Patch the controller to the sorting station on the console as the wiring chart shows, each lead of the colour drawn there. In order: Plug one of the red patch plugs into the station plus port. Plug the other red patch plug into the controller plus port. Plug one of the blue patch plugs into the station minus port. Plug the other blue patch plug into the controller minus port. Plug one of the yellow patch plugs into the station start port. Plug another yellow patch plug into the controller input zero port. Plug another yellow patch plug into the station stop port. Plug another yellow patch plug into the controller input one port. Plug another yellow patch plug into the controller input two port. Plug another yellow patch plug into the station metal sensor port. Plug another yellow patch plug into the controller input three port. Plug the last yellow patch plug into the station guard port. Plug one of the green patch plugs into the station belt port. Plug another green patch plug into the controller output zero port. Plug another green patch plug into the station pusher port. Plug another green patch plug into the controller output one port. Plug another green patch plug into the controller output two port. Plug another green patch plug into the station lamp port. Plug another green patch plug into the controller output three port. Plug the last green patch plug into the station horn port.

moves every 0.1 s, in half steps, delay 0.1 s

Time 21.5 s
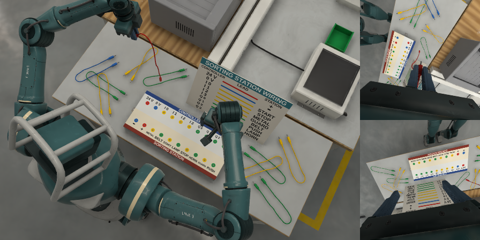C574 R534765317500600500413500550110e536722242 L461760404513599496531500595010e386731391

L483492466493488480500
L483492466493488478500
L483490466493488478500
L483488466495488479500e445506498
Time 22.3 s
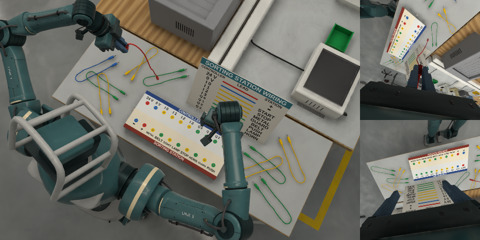C574 R534765317500600500413500550110e536722242 L453755388546589495512499599010e359736392

L484492475496490483500
L486494475497492484500
L487494478499492487500
L488494481498494489500
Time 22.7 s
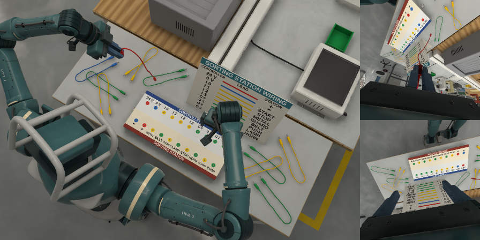C574 R534765317500600500413500550110e536722242 L450754382557582497505500600010e350739390

L491494484498494489500
L494496487499496491500
L495496490500496494500
L497496492500496494500
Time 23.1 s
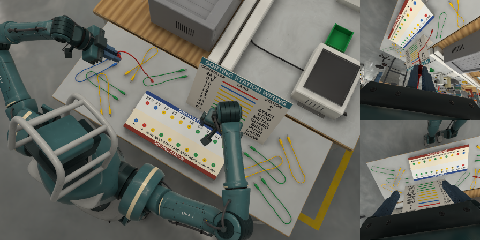C574 R534765317500600500413500550110e536722242 L449753379562578499502500600010e346740389

L498498495500498496500
L497500497
hold
hold
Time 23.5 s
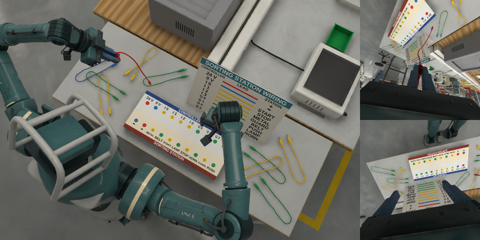C574 R534765317500600500413500550110e536722242 L448753378564577499501500600010e345741388

hold
hold
hold
hold
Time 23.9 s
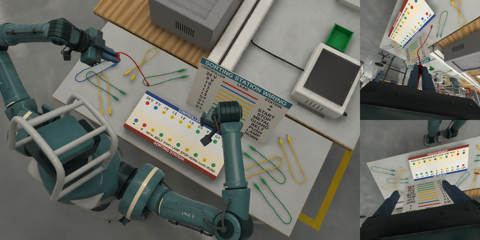C574 R534765317500600500413500550110e536722242 L448753378564577499501500600010e345741388

hold
hold
hold
hold
